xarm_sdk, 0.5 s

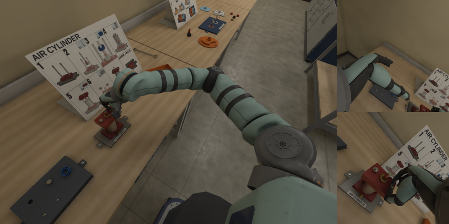R 573 -188 115, 0 0 -100, 100 5 0, 8, tips 14 23 91, 15 52 92, 5 36 58. L 481 154 353, 52 -74 -43, -70 -66 27, 81, tips 13 10 103, 18 -89 104, 3 -89 105. Base. Camera 255 17 596, 24 -54 -81, -85 -52 10
right.set_servo_cartesian([572.8, -187.5, 114.8, -179.9, -0.1, 92.7])
right.set_gripper_position(85)
right.move_thumb(14.4, 23.4, 90.5)
right.move_index(15.4, 51.9, 92.3)
right.move_middle(5.4, 36.4, 57.8)
left.set_servo_cartesian([480.7, 153.7, 353.0, 147.6, -59.4, -18.1])
left.set_gripper_position(850)
left.move_thumb(12.7, 10.3, 103.3)
left.move_index(17.8, -89.0, 104.3)
left.move_middle(3.4, -89.5, 105.3)
base.move(0.0, 0.0, 0.0)

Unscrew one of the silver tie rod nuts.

right.set_servo_cartesian([576.6, -174.7, 114.9, -180.1, -0.2, 90.8])
right.set_gripper_position(67)
right.move_thumb(14.0, 24.9, 90.5)
right.move_index(14.4, 53.1, 91.9)
right.move_middle(5.4, 36.4, 61.3)
left.set_servo_cartesian([480.8, 153.4, 353.1, 147.6, -59.4, -18.2])
base.move(0.1, 0.0, 0.0)
